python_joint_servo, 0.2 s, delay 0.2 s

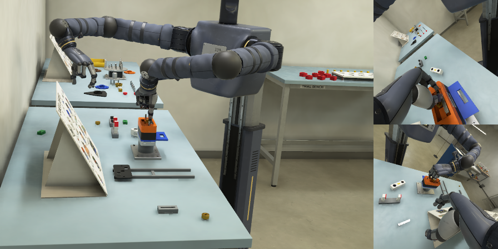R joints 97 55 -96 78 131 -89 -87, 519 -288 1087, 0 0 -100, -35 94 0, 63, tips 15 8 124, 24 86 126, 6 86 126, -10 40 66, -21 39 60. L joints 90 19 -102 102 119 -54 -53, 367 -63 992, -3 1 -100, 56 83 0, 2, tips 15 -35 124, 16 -59 125, 6 -45 63, -10 -43 56, -22 -42 51. Torso joints 749. Base. Camera 1601 1382 1490, -68 -69 -27, -72 69 8
right.servo_j([1.700, 0.954, -1.671, 1.357, 2.286, -1.560, -1.522])
right.gripper.move(0.063)
right.move_thumb(0.015, 0.008, 0.124)
right.move_index(0.024, 0.086, 0.126)
right.move_middle(0.006, 0.086, 0.126)
right.move_ring(-0.010, 0.040, 0.066)
right.move_little(-0.021, 0.039, 0.060)
left.servo_j([1.579, 0.328, -1.774, 1.784, 2.069, -0.936, -0.918])
left.gripper.move(0.002)
left.move_thumb(0.015, -0.035, 0.124)
left.move_index(0.016, -0.059, 0.125)
left.move_middle(0.006, -0.045, 0.063)
left.move_ring(-0.010, -0.043, 0.056)
left.move_little(-0.022, -0.042, 0.051)
torso.move(0.749)
base.move(0.000, 0.000, 0.000)

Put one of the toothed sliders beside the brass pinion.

right.servo_j([1.700, 0.956, -1.671, 1.358, 2.286, -1.560, -1.522])
right.move_little(-0.022, 0.039, 0.059)
left.servo_j([1.574, 0.325, -1.773, 1.779, 2.069, -0.942, -0.928])
left.gripper.move(0.000)
left.move_thumb(0.016, -0.045, 0.121)
left.move_index(0.018, -0.049, 0.122)
